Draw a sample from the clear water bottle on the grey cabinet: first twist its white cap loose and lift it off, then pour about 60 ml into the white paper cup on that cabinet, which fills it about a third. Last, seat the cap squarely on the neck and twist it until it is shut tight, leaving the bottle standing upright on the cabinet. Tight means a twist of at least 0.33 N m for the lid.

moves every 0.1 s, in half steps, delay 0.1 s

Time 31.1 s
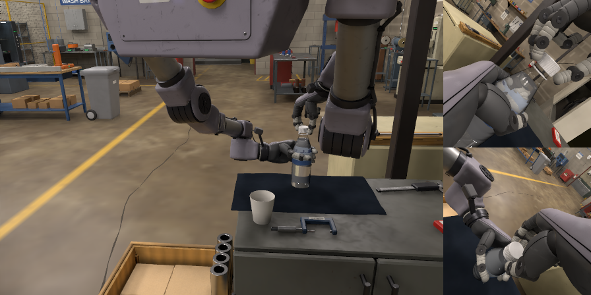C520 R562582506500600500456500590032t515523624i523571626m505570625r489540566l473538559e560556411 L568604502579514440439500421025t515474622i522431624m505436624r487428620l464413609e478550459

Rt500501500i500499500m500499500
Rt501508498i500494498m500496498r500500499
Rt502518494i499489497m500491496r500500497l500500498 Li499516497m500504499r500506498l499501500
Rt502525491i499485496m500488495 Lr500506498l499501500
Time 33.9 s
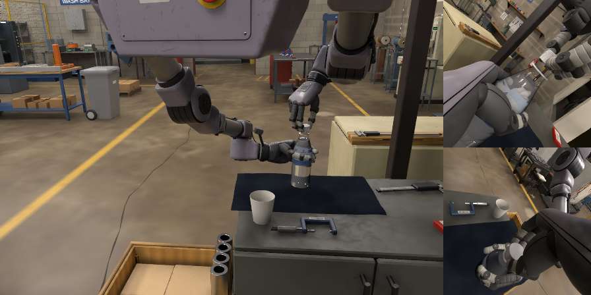C520 R562581506500600500419500442024t515527624i522567625m505566625r488543556l472540551e571524447 L568604502579514440439500421026t515474622i523431624m505436624r487428620l464417609e478550458

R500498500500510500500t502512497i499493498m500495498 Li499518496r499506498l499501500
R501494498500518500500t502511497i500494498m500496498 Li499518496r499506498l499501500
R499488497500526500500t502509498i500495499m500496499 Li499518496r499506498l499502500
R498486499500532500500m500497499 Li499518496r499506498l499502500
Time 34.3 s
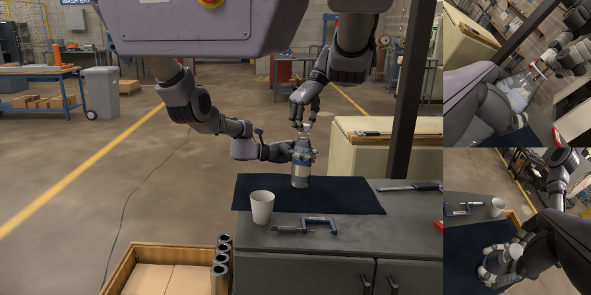C520 R562580506500600500412500452024t515527624i522567625m505566625r488543556l472540551e571527444 L568604502579514440439500421026t515474622i523430624m505436624r487428620l464417609e478550458

R500486500500534500500t501511498i500494499m500496499 Li499518496r499506498l499502500
R500486500500534500500t501512497m500495498 Li499518496r499506498l499503501
R500486500502532501500t500511497 Li499518496r499506499l499503501
R497488501502528501500t500509498i500494499m500496499 Li499518496r499506499l499503500
